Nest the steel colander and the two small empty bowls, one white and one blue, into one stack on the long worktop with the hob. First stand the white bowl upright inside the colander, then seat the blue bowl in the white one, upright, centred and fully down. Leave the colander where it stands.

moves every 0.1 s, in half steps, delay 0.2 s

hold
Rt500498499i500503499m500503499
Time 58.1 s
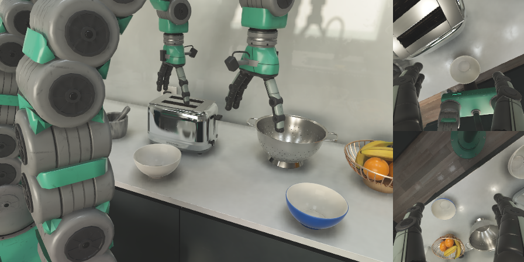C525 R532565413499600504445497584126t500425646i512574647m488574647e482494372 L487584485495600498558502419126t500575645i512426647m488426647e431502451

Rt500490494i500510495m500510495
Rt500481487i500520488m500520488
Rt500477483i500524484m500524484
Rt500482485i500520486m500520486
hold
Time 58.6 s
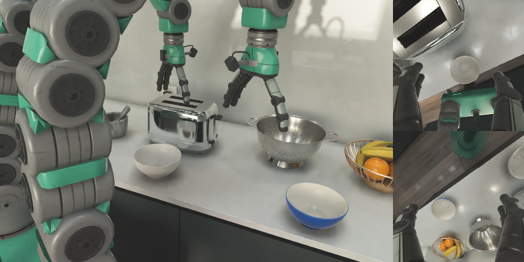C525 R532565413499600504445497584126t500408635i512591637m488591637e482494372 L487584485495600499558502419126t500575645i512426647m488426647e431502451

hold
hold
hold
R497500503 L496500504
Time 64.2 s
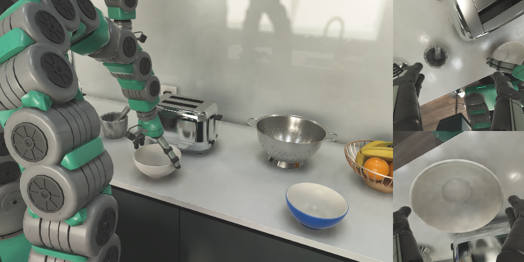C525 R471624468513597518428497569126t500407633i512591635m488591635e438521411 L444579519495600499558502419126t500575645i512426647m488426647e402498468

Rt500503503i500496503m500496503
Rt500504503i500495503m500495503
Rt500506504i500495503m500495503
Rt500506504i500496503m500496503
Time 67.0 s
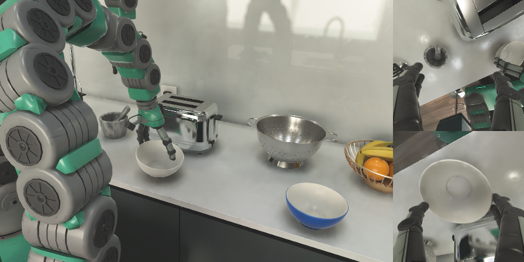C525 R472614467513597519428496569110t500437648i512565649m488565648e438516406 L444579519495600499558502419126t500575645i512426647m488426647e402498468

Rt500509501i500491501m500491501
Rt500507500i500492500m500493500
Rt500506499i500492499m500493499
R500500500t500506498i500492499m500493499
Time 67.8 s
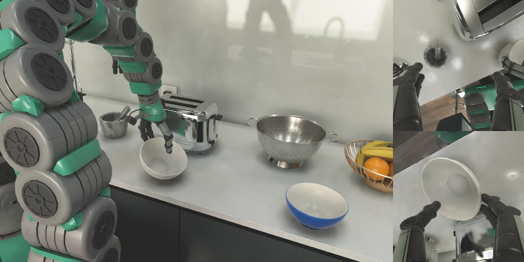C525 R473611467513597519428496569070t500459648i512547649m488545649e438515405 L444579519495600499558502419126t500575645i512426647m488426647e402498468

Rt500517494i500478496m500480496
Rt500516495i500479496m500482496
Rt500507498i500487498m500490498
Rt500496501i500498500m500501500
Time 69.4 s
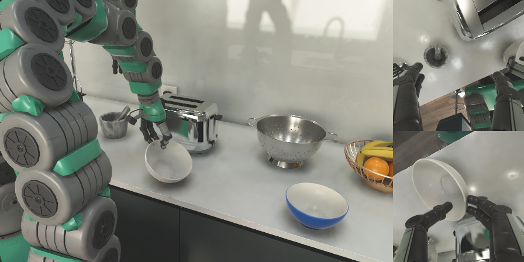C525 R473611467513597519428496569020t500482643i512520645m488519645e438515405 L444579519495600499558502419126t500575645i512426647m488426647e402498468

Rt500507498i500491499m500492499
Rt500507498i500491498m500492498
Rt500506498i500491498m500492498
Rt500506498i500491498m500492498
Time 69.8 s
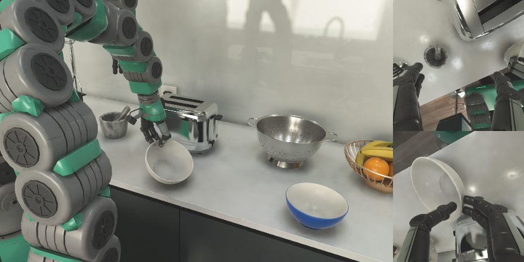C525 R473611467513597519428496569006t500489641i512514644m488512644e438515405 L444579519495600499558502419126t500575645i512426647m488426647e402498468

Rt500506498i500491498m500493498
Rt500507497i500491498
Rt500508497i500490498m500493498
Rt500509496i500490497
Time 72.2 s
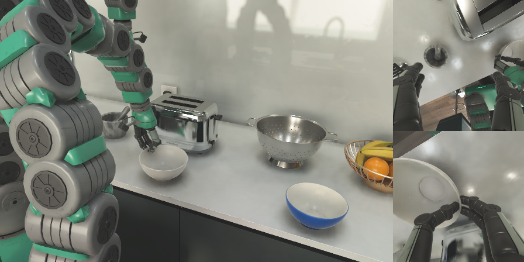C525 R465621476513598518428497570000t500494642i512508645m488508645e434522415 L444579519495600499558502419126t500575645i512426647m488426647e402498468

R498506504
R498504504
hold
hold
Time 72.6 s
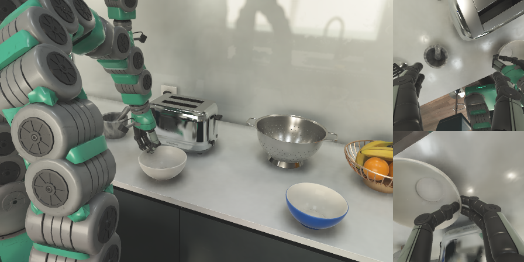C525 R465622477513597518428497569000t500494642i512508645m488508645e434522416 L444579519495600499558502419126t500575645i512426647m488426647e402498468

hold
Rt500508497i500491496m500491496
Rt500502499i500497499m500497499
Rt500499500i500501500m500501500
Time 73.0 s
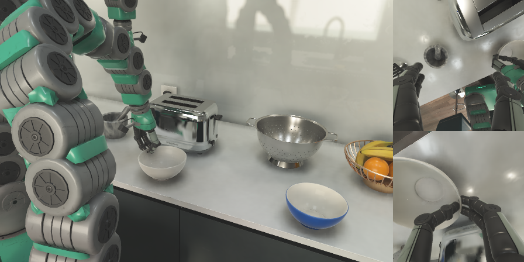C525 R465623477513597518428497569000t500494642i512508645m488508645e434523416 L444579519495600499558502419126t500575645i512426647m488426647e402498468

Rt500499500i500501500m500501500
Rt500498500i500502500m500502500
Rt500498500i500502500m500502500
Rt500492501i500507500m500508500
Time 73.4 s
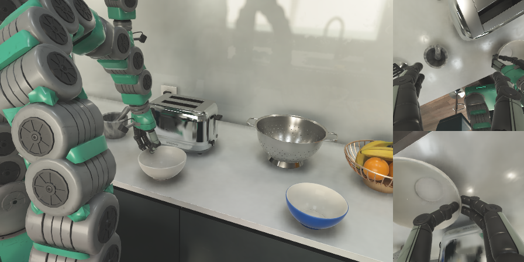C525 R465623477513597518428497569001t500492642i512510646m488510646e434523416 L444579519495600499558502419126t500575645i512426647m488426647e402498468

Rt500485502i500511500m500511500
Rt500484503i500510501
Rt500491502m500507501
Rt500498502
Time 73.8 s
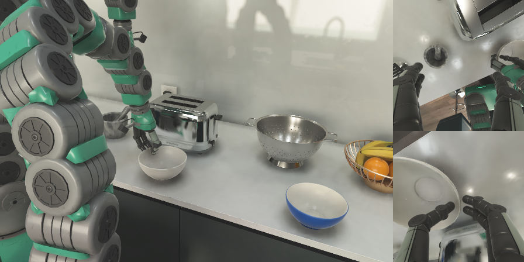C525 R465623477513597518428497569023t500479644i512519646m488519646e434523416 L444579519495600499558502419126t500575645i512426647m488426647e402498468

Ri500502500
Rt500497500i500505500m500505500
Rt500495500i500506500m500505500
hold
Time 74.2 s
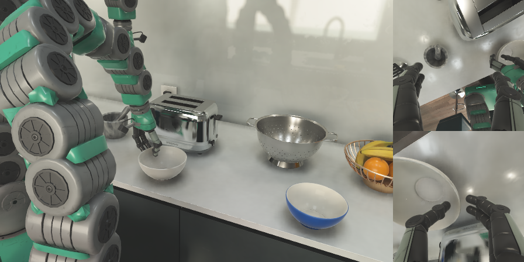C525 R465623477513597518428497569029t500476646i512523647m488523647e434523416 L444579519495600499558502419126t500575645i512426647m488426647e402498468

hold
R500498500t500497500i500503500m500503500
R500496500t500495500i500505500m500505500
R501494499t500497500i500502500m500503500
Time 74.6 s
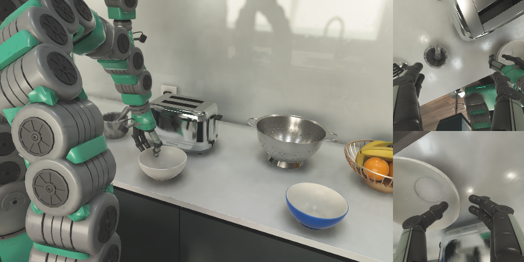C525 R465623477513597518428497569038t500472646i512527647m488527647e434523416 L444579519495600499558502419126t500575645i512426647m488426647e402498468

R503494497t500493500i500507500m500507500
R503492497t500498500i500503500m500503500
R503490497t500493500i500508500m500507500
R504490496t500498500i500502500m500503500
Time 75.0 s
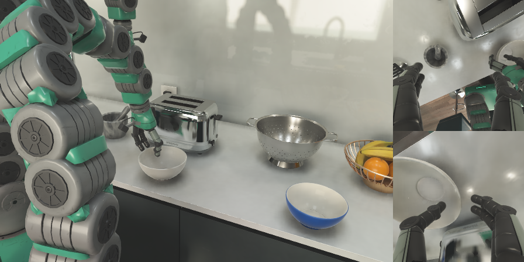C525 R465622477513597518428497569049t500466646i512532647m488532647e434522416 L444579519495600499558502419126t500575645i512426647m488426647e402498468

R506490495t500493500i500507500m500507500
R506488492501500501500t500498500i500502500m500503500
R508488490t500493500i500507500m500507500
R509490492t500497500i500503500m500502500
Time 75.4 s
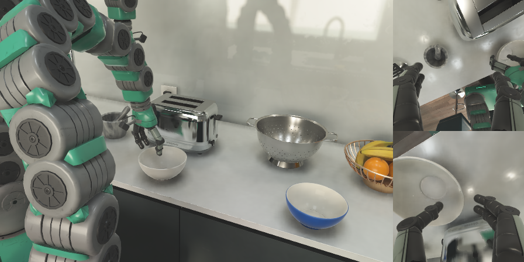C525 R466619475513597519428496569061t500460646i512539647m488539647e435520413 L444579519495600499558502419126t500575645i512426647m488426647e402498468

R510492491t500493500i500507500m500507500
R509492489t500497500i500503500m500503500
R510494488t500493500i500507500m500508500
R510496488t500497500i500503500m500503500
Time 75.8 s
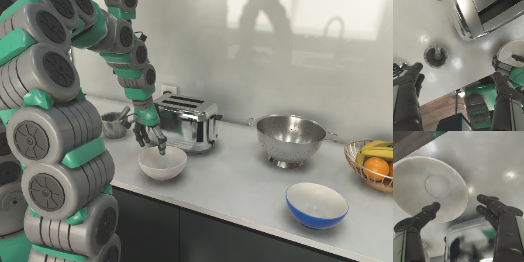C525 R468617473512597519428495569072t500455646i512544647m488544647e436519411 L444579519495600499558502419126t500575645i512426647m488426647e402498468

R512496486500500500500t500493500i500508500m500507500
R510496488t500497500i500503500m500503500
R510498488t500492500i500508500m500508500
R511498485t500498500i500502500m500503500
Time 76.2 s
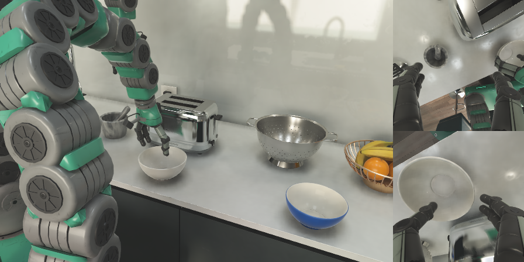C525 R470616471512597519428495569082t500450646i512549647m488549647e438518410 L444579519495600499558502419126t500575645i512426647m488426647e402498468

R512498486t500493500i500507500m500507500
R512498486t500498500i500502500m500502500
R510498488t500493500i500507500m500507500
R510498488t500498499i500502499m500502499
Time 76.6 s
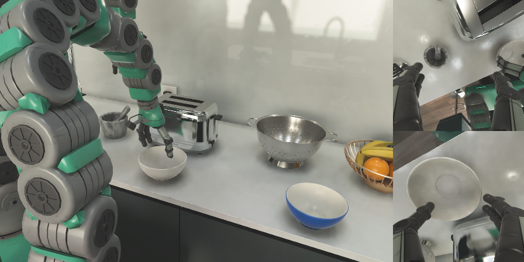C525 R472616468512597519428495569095t500443646i512556647m488556647e440516407 L444579519495600499558502419126t500575645i512426647m488426647e402498468

R510500491t500493499i500507499m500507499
R509500492t500498500i500502500m500502500
R506500492501500501500t500493500i500507500m500507500
R505500493t500499500i500501500m500501500
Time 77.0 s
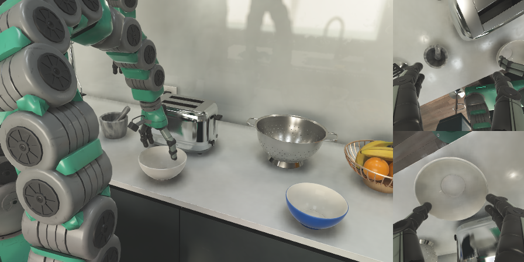C525 R474616466512597519428495569106t500438645i512561647m488561647e441516406 L444579519495600499558502419126t500575645i512426647m488426647e402498468

R506500495t500495500i500505500m500505500
R504500496t500499500i500502500m500501500
Rt500493500i500507500m500507500
Rt500490499i500511498m500511498
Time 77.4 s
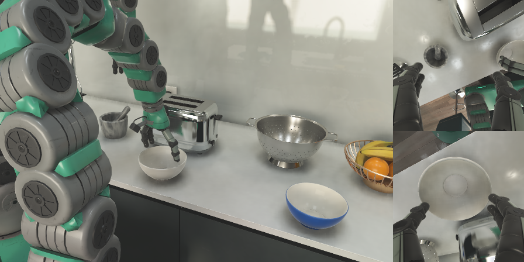C525 R476616465511597520428494569115t500433645i512566647m488566647e442515404 L444579519495600499558502419126t500575645i512426647m488426647e402498468

Rt500486496i500515495m500515495
Rt500484493i500517492m500517492
Rt500482488i500518489m500518489
Rt500481486i500519488m500519488
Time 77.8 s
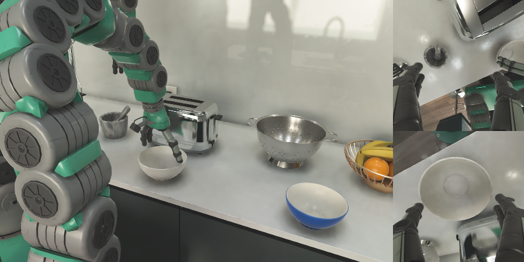C525 R476616465511597520428494569126t500420642i512580643m488580643e442515404 L444579519495600499558502419126t500575645i512426647m488426647e402498468

hold
hold
hold
hold
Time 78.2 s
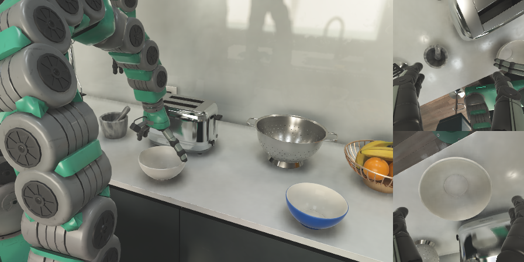C525 R476616465511597520428494569126t500401629i512598631m488598631e442515404 L444579519495600499558502419126t500575645i512426647m488426647e402498468

hold
R500502500
R500504500
R500504500
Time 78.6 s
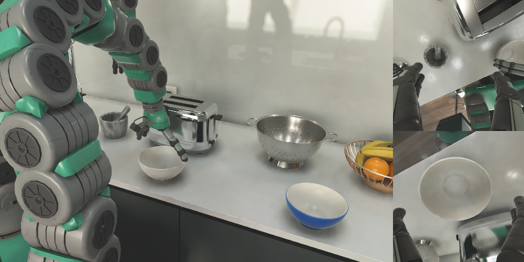C525 R476616465511597520428494569126t500400628i512599631m488599631e442515405 L444579519495600499558502419126t500575645i512426647m488426647e402498468

hold
hold
R500502500
R500506500
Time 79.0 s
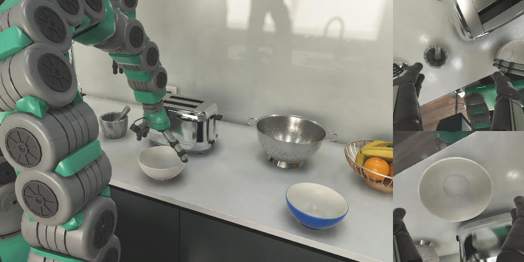C525 R476616465511597520428494569126t500400628i512599631m488599631e442515405 L444579519495600499558502419126t500575645i512426647m488426647e402498468

R500510500t500502501m500499500
R499518499i500499501
R500526497t500502502i500498501m500499501e495514510
R500530500t500502502m500499501
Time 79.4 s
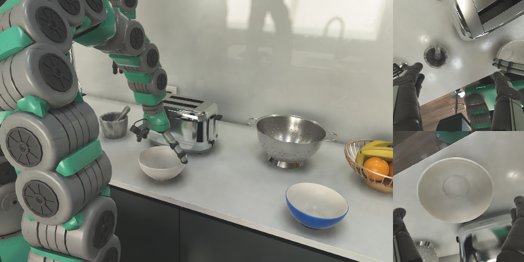C525 R475618465511597520428494569126t500401629i512599631m488597632e443516405 L444579519495600499558502419126t500575645i512426647m488426647e402498468

R500528500t500501501m500501500
R499522499
R500516497
R500508500
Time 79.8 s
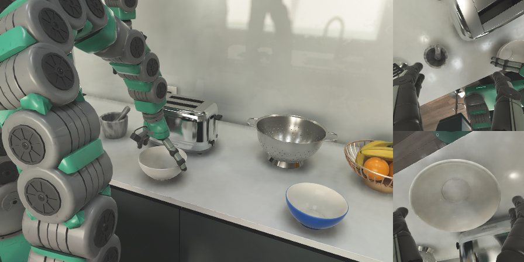C525 R475624464511597520428494569126t500403630i512597632m488597632e443519408 L444579519495600499558502419126t500575645i512426647m488426647e402498468

hold
Rt500502502i500497502m500499500
Rt500508507i500491506m500493504
Rt500512509i500488508m500489507
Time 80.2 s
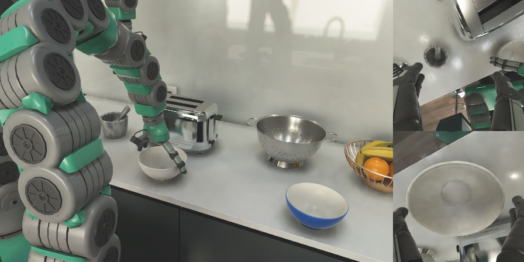C525 R475625464511597520428494569126t500403630i512597632m488597632e443520408 L444579519495600499558502419126t500575645i512426647m488426647e402498468

Rt500513509i500489507m500489507
Rt500513508i500490506m500491506
Rt500499499i500488507m500489507
Rt500499500i500496503m500494504
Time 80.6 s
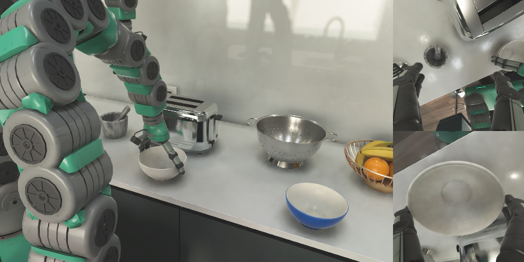C525 R475625464511597520428494569126t500415639i512584641m488586640e443520408 L444579519495600499558502419126t500575645i512426647m488426647e402498468

Rt500504502i500498501m500498501
Rt500511506i500497501m500498500
Rt500513506i500495502m500497501
Ri500494503m500496502
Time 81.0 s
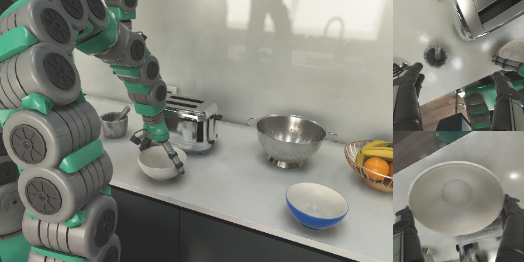C525 R475625464511597520428494569126t500415639i512583642m488582642e443519408 L444579519495600499558502419126t500575645i512426647m488426647e402498468

Rt500511505i500492503m500495502
Ri500491504m500493503
Rt500511505m500492503
Rt500512506i500491505m500492504
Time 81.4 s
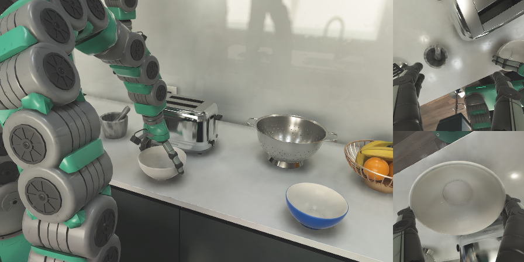C525 R475625464512597520428495569126t500417640i512582642m488582642e442519408 L444579519495600499558502419126t500575645i512426647m488426647e402498468

Rt500513507i500490505
Rt500514507i500489505m500491504
Rt500516507i500488505
hold
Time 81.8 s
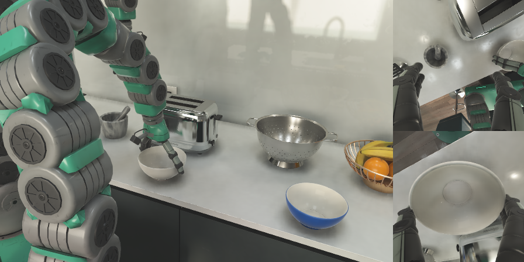C525 R475625464512597520428495569126t500416640i512582642m488581642e442519408 L444579519495600499558502419126t500575645i512426647m488426647e402498468

Rt500518507i500487505m500490504
Rt500519507m500489504
Rt500519508i500486506m500488505
Rt500520508i500485506m500487505
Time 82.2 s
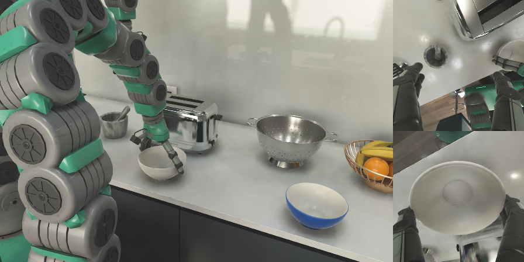C525 R475625464512597520428495569126t500418641i512582642m488581642e442519408 L444579519495600499558502419126t500575645i512426647m488426647e402498468

Rt500520508i500484506m500486506
Rt500522508m500485506
Ri500483506
R500502500t500524509i500483507m500484506
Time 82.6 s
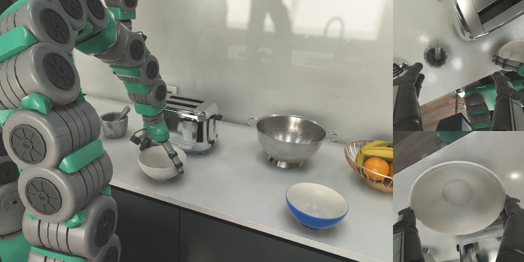C525 R475625464512597520428495569126t500418641i512581642m488581642e442519408 L444579519495600499558502419126t500575645i512426647m488426647e402498468

R500500500
Rt500525509i500481507m500482507
hold
Rt500527509i500479507m500480507
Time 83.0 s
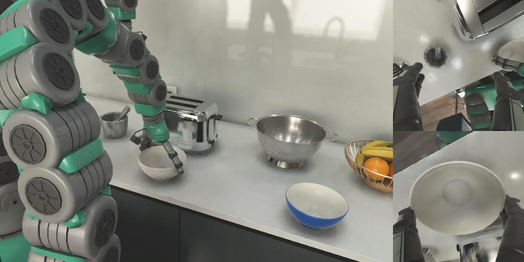C525 R475625464512597520428495569126t500418641i512581642m488581642e442519408 L444579519495600499558502419126t500575645i512426647m488426647e402498468

hold
Rt500529509i500478507m500479507
hold
Rt500531509i500477508m500477507
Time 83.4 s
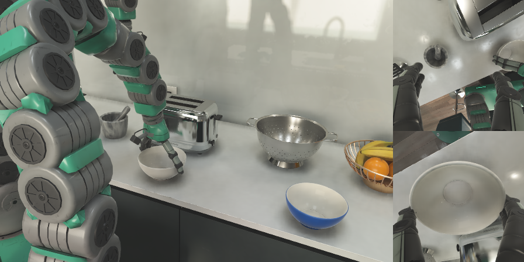C525 R475625464512597520428495569126t500419641i512581642m488581642e442519408 L444579519495600499558502419126t500575645i512426647m488426647e402498468

hold
Rt500532510i500475509m500476508
Rt500533509i500474508m500475508
Rt500534509m500474508
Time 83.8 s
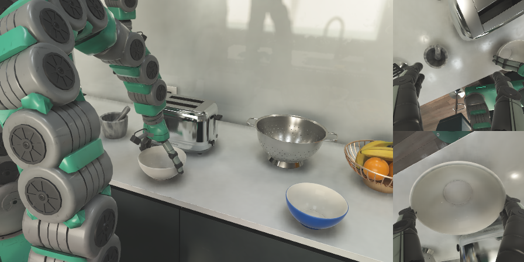C525 R475625464512597519428495569126t500419641i512581642m488581642e442519408 L444579519495600499558502419126t500575645i512426647m488426647e402498468

R501500501t500536510i500473509
R501498501t500536510i500472509m500473509
hold
R499496501
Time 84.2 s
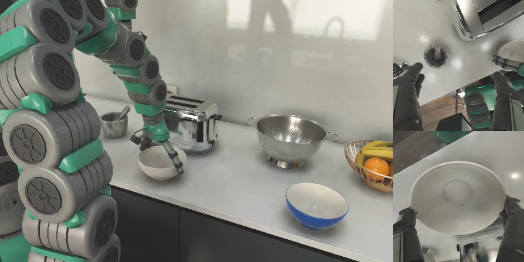C525 R476625464512597519428495569126t500419641i512581642m488581642e442519408 L444579519495600499558502419126t500575645i512426647m488426647e402498468

hold
R500496500t500537510i500471509m500471509
R500496500
R500494500
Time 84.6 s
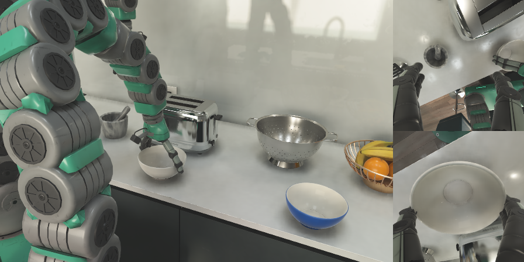C525 R475624465511597520428494569126t500419641i512581642m488581642e443519408 L444579519495600499558502419126t500575645i512426647m488426647e402498468

hold
R499496499
R499496499
hold
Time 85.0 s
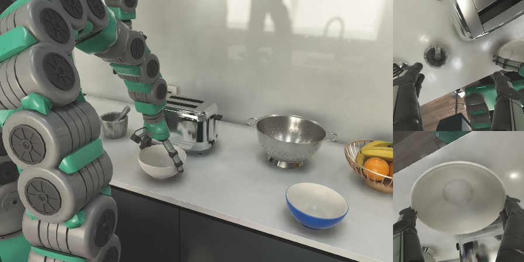C525 R475624465511597520428494569126t500419641i512581642m488581642e443519408 L444579519495600499558502419126t500575645i512426647m488426647e402498468

hold
hold
hold
hold
